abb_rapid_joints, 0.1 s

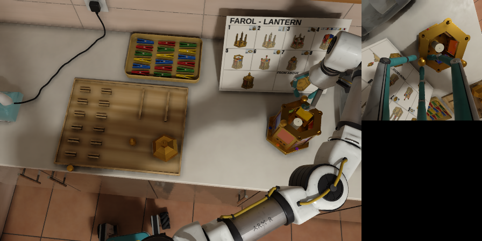R joints 70 78 -57 47 -103 96 46, 445 -745 1064, 0 0 -100, -20 98 0, 34, tips 0 -23 199, 20 11 200, -20 12 200. Torso joints 459. Base. Camera 63 -264 2041, 36 -6 -93, -16 -99 0
MoveAbsJ [69.6,77.9,-56.5,46.7,-102.5,96.5,45.6], vmax, fine, tool0;
g_MoveTo 33.6;
Set_thumb [0.0,-23.4,199.5];
Set_index [20.1,11.5,199.9];
Set_middle [-19.7,11.9,199.7];
Set_torso [459.0];
Set_base [0.0,0.0,0.0];

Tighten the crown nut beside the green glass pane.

MoveAbsJ [69.8,77.9,-56.9,46.8,-102.5,96.5,9.2], vmax, fine, tool0;
g_MoveTo 33.8;
Set_thumb [0.0,-23.5,199.5];
Set_index [20.2,11.6,199.8];
Set_middle [-19.8,12.0,199.7];
Set_base [0.0,-0.1,0.0];
